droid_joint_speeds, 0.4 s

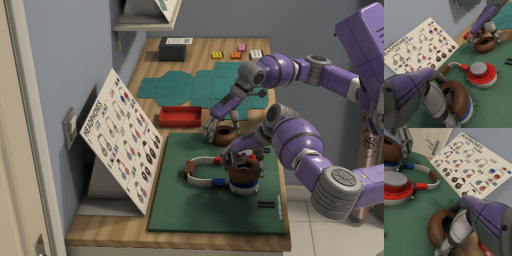R joints 120 57 -76 100 81 -65 16, 587 -207 33, 2 1 -100, 88 47 2, 88, tips 15 -5 125, 23 98 126, 6 98 125, -11 44 55. L joints 136 43 -87 116 74 -74 56, 520 64 76, 2 -1 -100, -94 35 -2, 87, tips 14 3 124, 24 -99 126, 6 -99 125, -10 -43 56. Torso joints 354. Base. Camera 537 1467 988, 8 -87 -48, -100 -8 -3

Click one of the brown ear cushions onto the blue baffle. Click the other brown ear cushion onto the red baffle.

[0.00, 0.00, 0.00, 0.00, 0.00, 0.00, 0.00, 0.23, 0.000, 0.000, 0.000, 0.000, 0.000, 0.000, 0.000, 0.000, 0.000, 0.000, 0.000, 0.000, -0.04, 0.01, -0.02, 0.03, -0.05, 0.02, 0.03, 0.24, 0.000, 0.000, 0.000, 0.000, 0.000, 0.000, 0.000, 0.000, 0.000, 0.000, 0.000, 0.000, 0.000, 0.000, 0.000, 0.000]
